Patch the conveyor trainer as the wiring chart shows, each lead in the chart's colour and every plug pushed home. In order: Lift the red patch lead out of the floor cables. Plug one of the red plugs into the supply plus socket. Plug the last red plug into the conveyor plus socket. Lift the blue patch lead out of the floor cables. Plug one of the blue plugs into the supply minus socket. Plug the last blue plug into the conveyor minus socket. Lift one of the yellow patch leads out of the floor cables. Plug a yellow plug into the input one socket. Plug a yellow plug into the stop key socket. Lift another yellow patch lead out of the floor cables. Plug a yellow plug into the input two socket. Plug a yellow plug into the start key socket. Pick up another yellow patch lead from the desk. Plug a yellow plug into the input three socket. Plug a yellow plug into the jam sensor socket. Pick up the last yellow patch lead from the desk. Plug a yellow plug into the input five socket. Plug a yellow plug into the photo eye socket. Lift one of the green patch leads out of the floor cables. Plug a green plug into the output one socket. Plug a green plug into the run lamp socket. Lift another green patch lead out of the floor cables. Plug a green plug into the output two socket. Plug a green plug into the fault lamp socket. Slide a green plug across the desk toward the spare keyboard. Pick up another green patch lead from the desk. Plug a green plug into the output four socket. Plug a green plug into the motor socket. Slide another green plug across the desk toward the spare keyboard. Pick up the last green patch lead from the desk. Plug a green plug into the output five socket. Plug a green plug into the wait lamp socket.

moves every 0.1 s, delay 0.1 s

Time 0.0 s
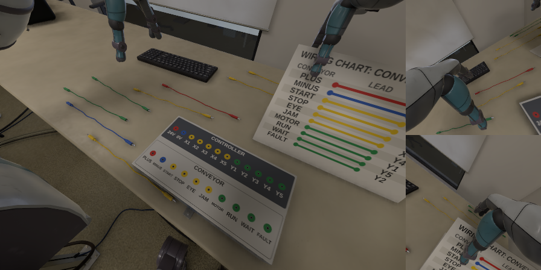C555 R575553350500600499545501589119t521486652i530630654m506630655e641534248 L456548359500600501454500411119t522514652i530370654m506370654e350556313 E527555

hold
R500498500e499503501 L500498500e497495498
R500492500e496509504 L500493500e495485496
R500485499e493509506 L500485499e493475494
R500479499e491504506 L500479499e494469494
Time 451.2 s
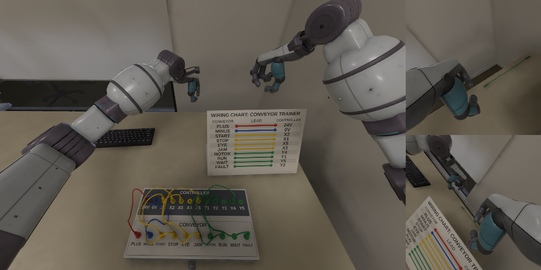C545 R554570382500600500455500589012t524535634i526582636m509554593e630583292 L494610430523597496482500402013t524465633i526419635m509446593e408582320 E500545

L526533537501492495500
L526533537500492495500
L524535534500492495500
L521536528501493496500
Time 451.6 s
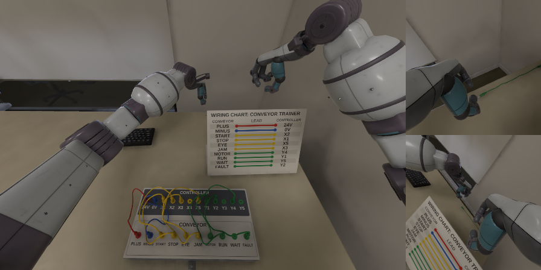C545 R554570381500600500455500589012t524535634i526582636m509554593e630582292 L504621444530595497491500400013t524465633i526419635m509446593e422583323 E500545

L514535520502495498500
L509531512502497499500
L503523506
L501515502501499500500
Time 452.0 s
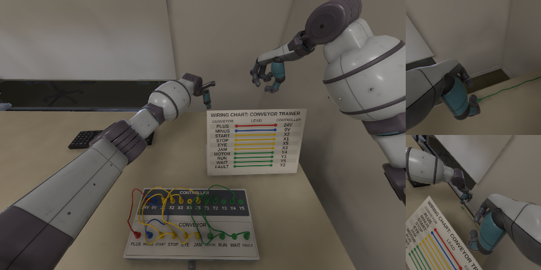C545 R554570381500600500455500589012t524535634i526582636m509554593e630583292 L511637453534594499498500400013t524465633i526419635m509446593e439585325 E500545

L499507501
hold
L500500500
hold
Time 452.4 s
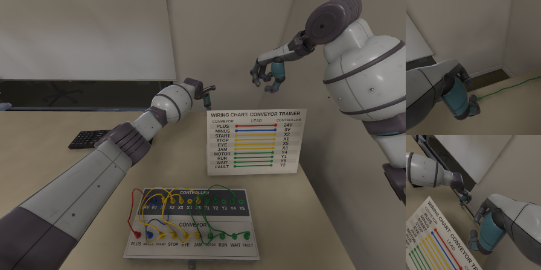C545 R554570382500600500454500589012t524535634i526582636m509554593e630583292 L511639454534594500499500400013t524465633i526419635m509446593e440586324 E500545

hold
hold
L500503501
L501505502
L502510502
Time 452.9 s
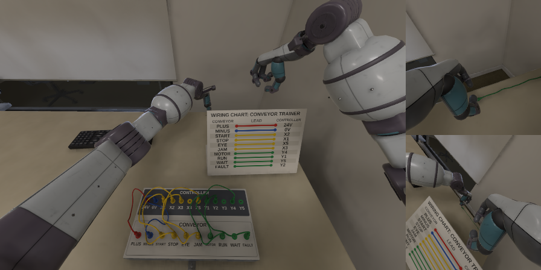C545 R554570382500600500454500589012t524535634i526582636m509554593e630583292 L511640454534594500499501400013t524465633i526419635m509446593e440586324 E500545

L502515503
L501521502499500500500
L500522501
L500522500
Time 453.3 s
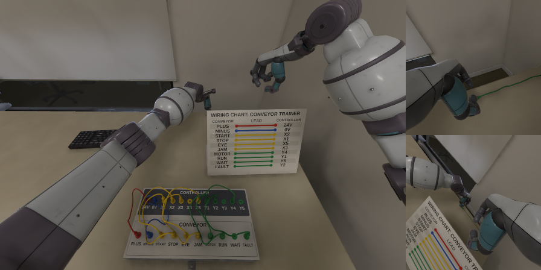C545 R554570381500600500455500589012t524535634i526582636m509554593e630583292 L512647455534594499498499400013t524465633i526419635m509446593e446586324 E500545

L500520499
L500514500
L500509500
hold
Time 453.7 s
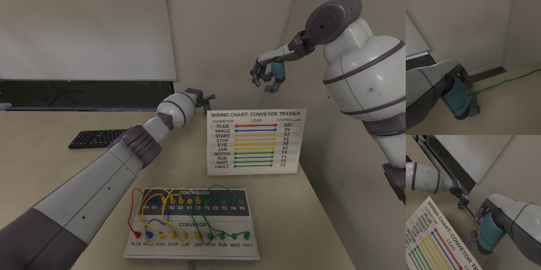C545 R554570381500600500455500589012t524535634i526582636m509554593e630583292 L512653455534594499498499400013t524465633i526419635m509446593e448587324 E500545

hold
hold
hold
L500501500
L500503500
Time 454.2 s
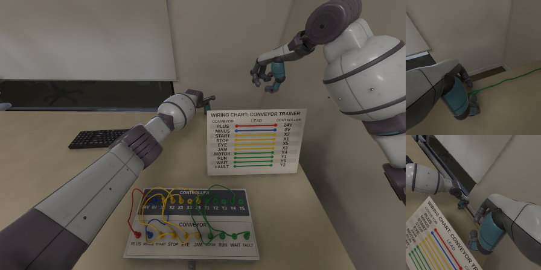C545 R554570382500600500454500589012t524535634i526582636m509554593e630583292 L512654455534594499499500400013t524465633i526419635m509446593e449588324 E500545

L500505500501499500500
L500505500
L500505499500500500500
L500505500
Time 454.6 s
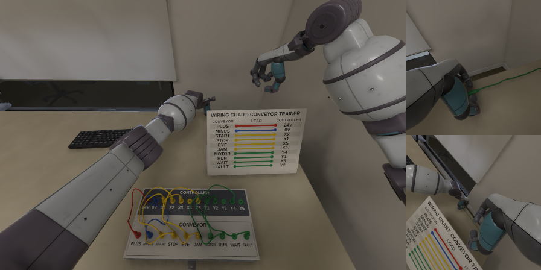C545 R554570381500600500454500589012t524535634i526582636m509554593e630583292 L512656455534594500499500400012t524465633i526419635m509446593e449588323 E500545

L500506500
L500500500i500501500m500500499
Lt500498499i500503499m500500497
Lt501497499i501504499m500501496
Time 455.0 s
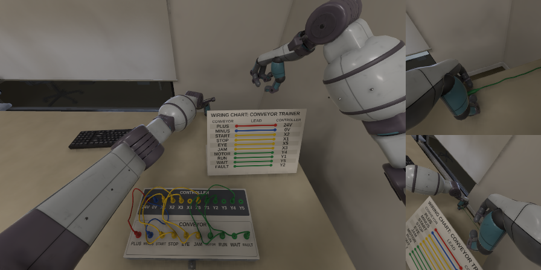C545 R554570382500600500454500589012t524535634i526582636m509554593e630583292 L512656455534594500499500400012t524465633i526419635m509446593e449588323 E500545

Lt501496499m500500496
Lt500497500m500500496
Lm500500496
Lt500501501i500501501m500500505
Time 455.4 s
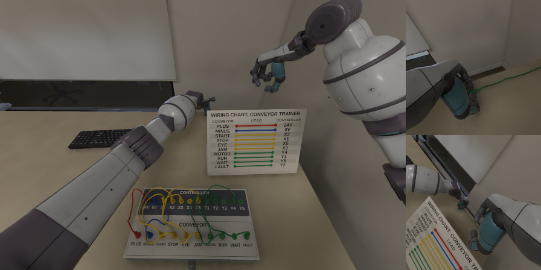C545 R554570382500600500454500589012t524535634i526582636m509554593e630583292 L512656455534594500499500400006t525461632i527423634m509446588e449588323 E500545

Lt500498501i500503501
Lt500497501i500504501
Lt499496501i500504501
Lt499496500i500505500
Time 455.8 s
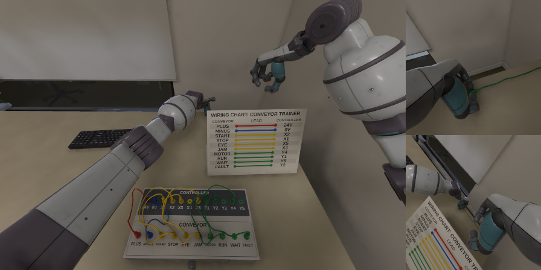C545 R554570382500600500454500589012t524535634i526582636m509554593e630583292 L512656455534594500499500400003t525459633i527425635m509446593e449588323 E500545

Lt500497500i501505500
Lt500497500i501505500
Lt500500499i500501499
Lt500498498i500502498m500500498
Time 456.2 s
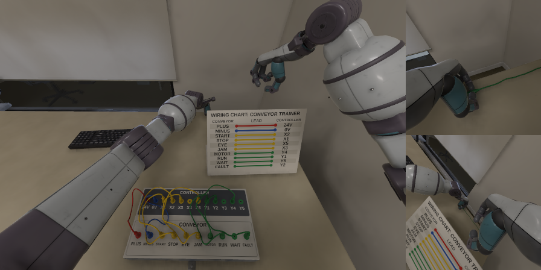C545 R554570382500600500454500589012t524535634i526582636m509554593e630583292 L512656455534594500499500400000t524456634i527430636m509446593e449588323 E500545

L500502500m500501496
Lt501497499i501503499
Lm500500496
Lm500500496
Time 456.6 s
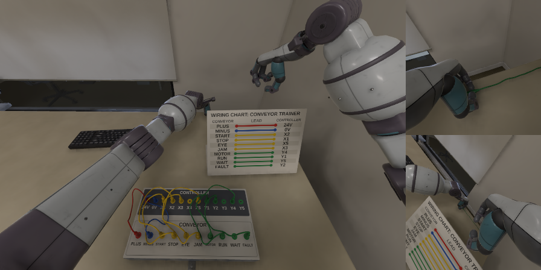C545 R554570382500600500454500589012t524535634i526582636m509554593e630583292 L512656455534594500499500400000t524456632i528430635m509447589e449588323 E500545

Lm500500496
L500502500m500500497
hold
Lm500499498
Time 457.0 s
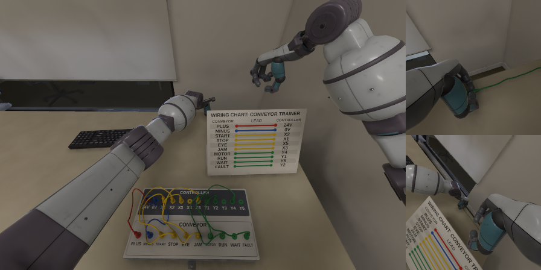C545 R554570382500600500454500589012t524535634i526582636m509554593e630583292 L512656455534594500499500400000t524456632i528431635m509446584e450588323 E500545

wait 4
L501501500
hold
hold
hold
L499499500
L498496499
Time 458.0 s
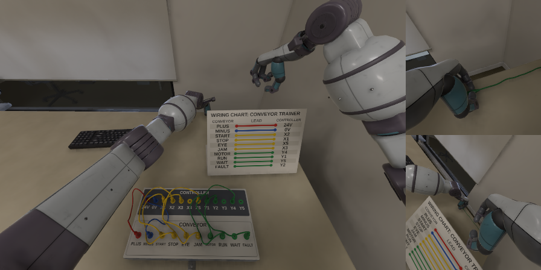C545 R554570382500600500454500589012t524535634i526582636m509554593e630583292 L512656455534594500499500400000t524456632i528431635m509446583e449588323 E500545

L494493498
L488491496
L477492492
L468495489
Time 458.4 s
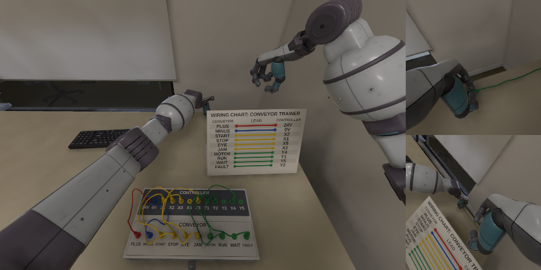C545 R554570382500600500454500589012t524535634i526582636m509554593e630583292 L508654453534594500499500400000t524456633i528431635m509446583e440591322 E500545

L461498487
L458500486
L457499486e455510486
L458500486e457507486
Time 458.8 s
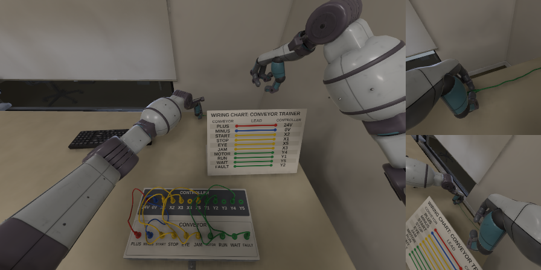C545 R554570381500600500454500589012t524535634i526582636m509554593e630583292 L495653449534594500499501400000t524456633i528431635m509446583e426596318 E500545

L458500485e460506485
L457501485
L457499486
L458501486
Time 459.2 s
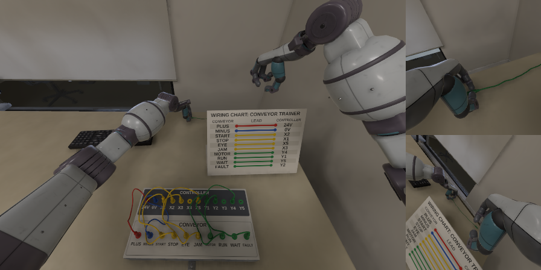C545 R554570382500600500454500589012t524535634i526582636m509554593e630583292 L477653442534594500499501400000t524456633i528431635m509446583e409599311 E500545

L461501487
L466503488
L474505491
L482507493e486500492
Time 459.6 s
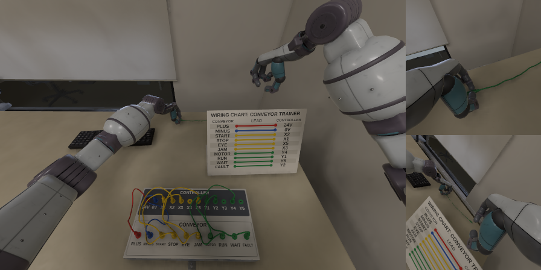C545 R554570382500600500454500589012t524535634i526582636m509554593e630583292 L459654437534594500499500400000t524456633i528431635m509446583e395602303 E500545

L489506496
L493504498
hold
hold
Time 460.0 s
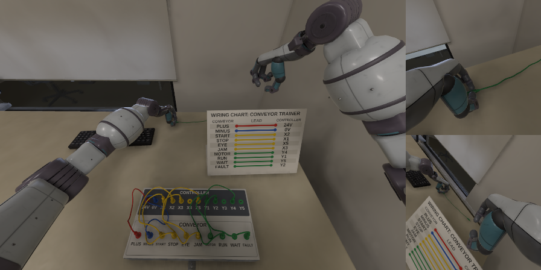C545 R554570381500600500454500589012t524535634i526582636m509554593e630583292 L455656435534594500499500400000t524456633i528431635m509446583e392602302 E500545

hold
Lt500498500i500502499
Lt500501500i500501500
Li500499500
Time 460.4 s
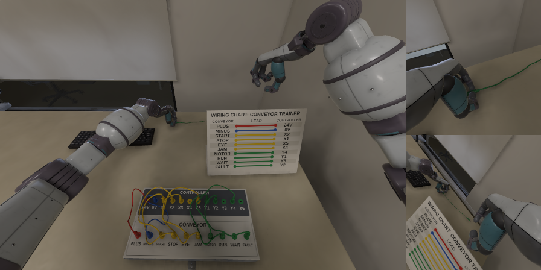C545 R554570381500600500454500589012t524535634i526582636m509554593e630583292 L455656435534594500499500400000t524456633i528431635m509446583e392602302 E500545

hold
Lt500501500i500498500
Lt500502500i500496500m500500502
Lt500506500i499493500m500500505
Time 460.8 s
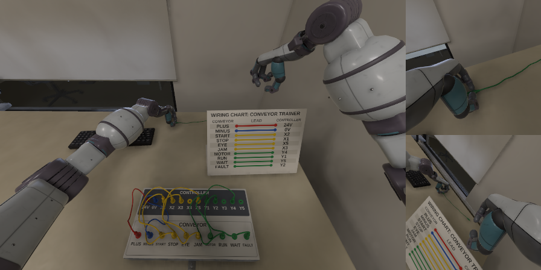C545 R554570381500600500454500589012t524535634i526582636m509554593e630583292 L455656435534594500499500400000t524457633i528429635m509446583e392602302 E500545

Lt500509501i498491500m500500507
Lt500506501m500500506
Lt500502500i499496500m500500505
hold
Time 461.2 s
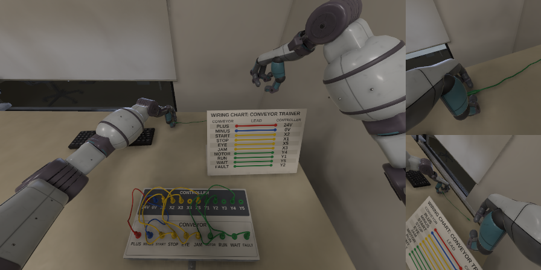C545 R554570381500600500454500589012t524535634i526582636m509554593e630583292 L455656435534594500499500400012t524465633i526420635m509446591e392602302 E500545

hold
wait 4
L500497500
L500493500
L502488501500499501500
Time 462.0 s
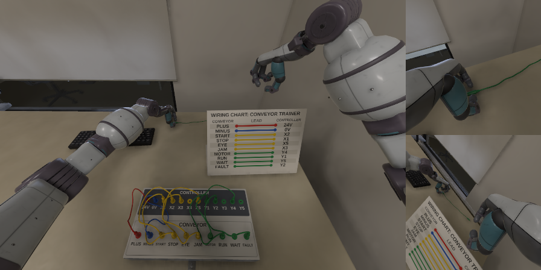C545 R554570381500600500454500589012t524535634i526582636m509554593e630583292 L455655435534594500499500400012t524464633i526419635m509446593e392601302 E500545

L505484501500499502500
L515484502500498505500
L527488504499496509500
L540494506499495513500
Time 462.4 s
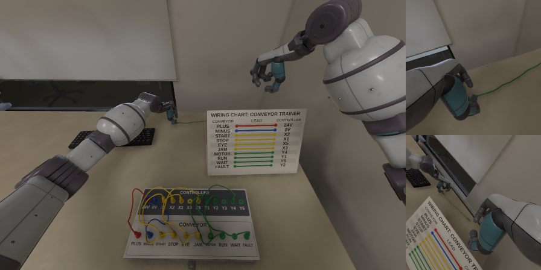C545 R554570382500600500454500589012t524535634i526582636m509554593e630583292 L459650436530595500502500400012t524464633i526419635m509446593e393600304 E500545

L547496508499494515500
L548500508499494516500e546489526
L544501508499494515500e547487525
L534503506499495513500
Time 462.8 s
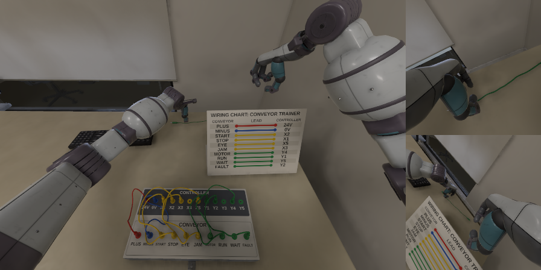C545 R554570381500600500455500589012t524535634i526582636m509554593e630583292 L476649438510599501510500401012t524464633i526419635m509446593e408597313 E500545

L522504503499497508500
L510503501500499504500
L503502500
hold
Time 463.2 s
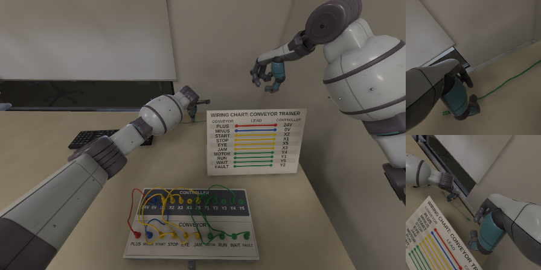C545 R554570381500600500454500589012t524535634i526582636m509554593e630582292 L483650440500600500514500401012t524464633i526419635m509446593e420594318 E500545

hold
hold
hold
hold
hold
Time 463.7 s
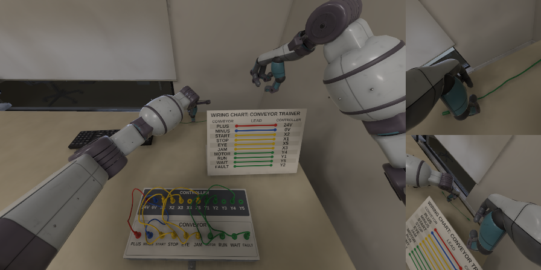C545 R554570381500600500454500589012t524535634i526582636m509554593e630583292 L483650440500600500514500401012t524464633i526419635m509446593e420594318 E500545

L500502500
L500504499
L501505497
L500505497
L500505497
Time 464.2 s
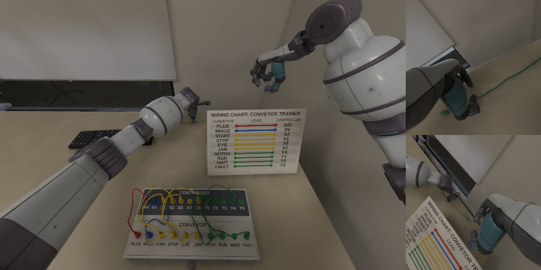C545 R554570381500600500454500589012t524535634i526582636m509554593e630583292 L484652439500600500514500401012t524464633i526419635m509446593e420595317 E500545

L500505497
L501505497500500501500
L501505497
L501505497
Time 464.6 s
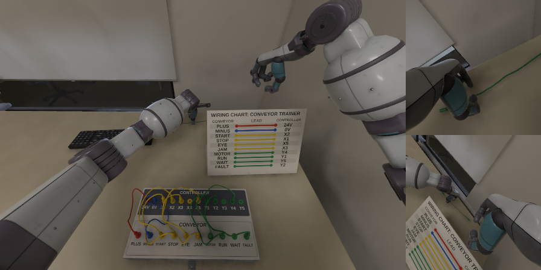C545 R554570381500600500454500589012t524535634i526582636m509554593e630583292 L484654438499600500514500401012t524464633i526419635m509446593e420596317 E500545

L500505498
L500505498
L501505499
L500505500
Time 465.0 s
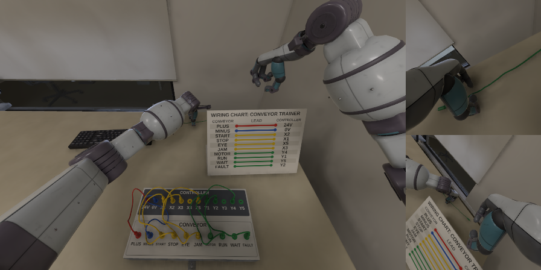C545 R554570381500600500454500589012t524535634i526582636m509554593e630583292 L484656437499600500514500401012t524464633i526419635m509446593e420597316 E500545

L500504500
L500505499
L500507499
L500500500
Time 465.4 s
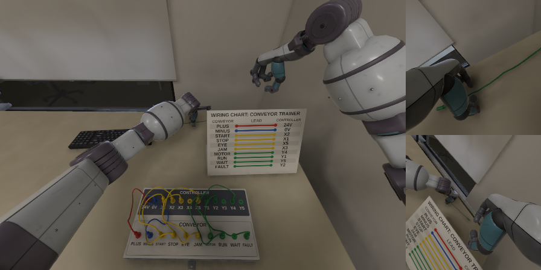C545 R554570382500600500454500589012t524535634i526582636m509554593e630583292 L484657437500600501514501401011t524464633i526419634m509446593e420598316 E500545

hold
hold
hold
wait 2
Lt500497500i500503500
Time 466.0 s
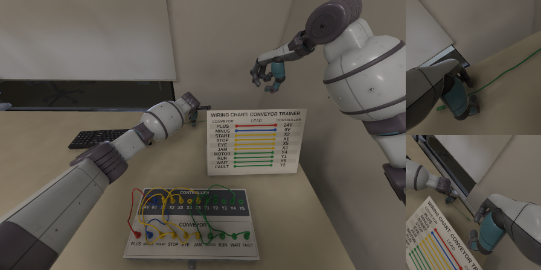C545 R554570381500600500454500589012t524535634i526582636m509554593e630583292 L484656437499600500514501401012t524464633i526419635m509446593e420598316 E500545

Lt500495500i501505500
hold
Li501505500
Li500505500
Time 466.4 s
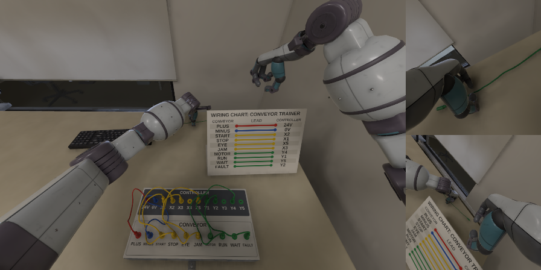C545 R554570381500600500454500589012t524535634i526582636m509554593e630583292 L484656437499600500514500401004t524460633i527424635m509446593e420598316 E500545

Lt500498500
Lt500497500i500504500
Lt500496500i501504500
Lt500496500i501504500
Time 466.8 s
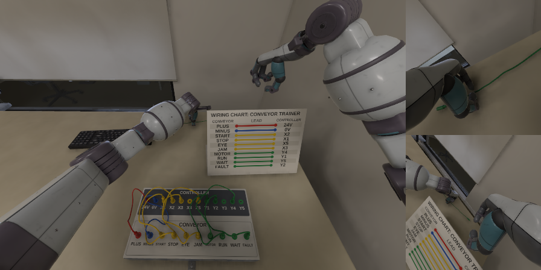C545 R554570381500600500454500589012t524535634i526582636m509554593e630583292 L484656437499600500514500401000t524457633i527430635m509446593e420598316 E500545

Lt500496500i501504500
Lt500496500i500504500
Lt500496500
L500501499t500496500
